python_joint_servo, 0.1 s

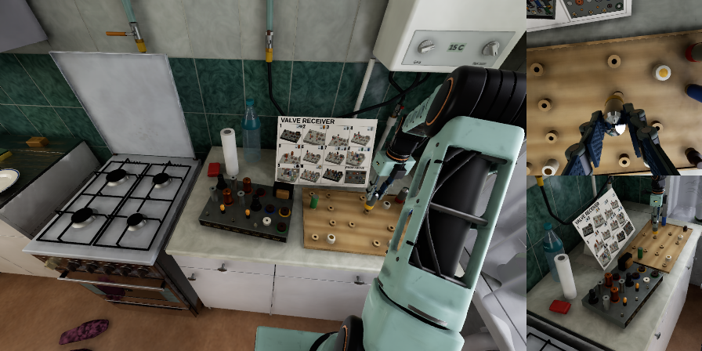R joints 23 43 0 85 0 52 -31, 557 -217 122, 1 1 -100, 15 -99 0, 28. Torso joints 432. Base. Camera 2 142 713, 72 7 -69, 10 -100 0
arm.servo_j([0.394, 0.749, 0.003, 1.475, 0.006, 0.914, -0.546])
arm.gripper.move(0.028)
torso.move(0.432)
base.move(0.000, 0.000, 0.000)

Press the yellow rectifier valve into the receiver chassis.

arm.servo_j([0.342, 0.663, 0.004, 1.543, 0.003, 0.935, -0.491])
arm.gripper.move(0.000)
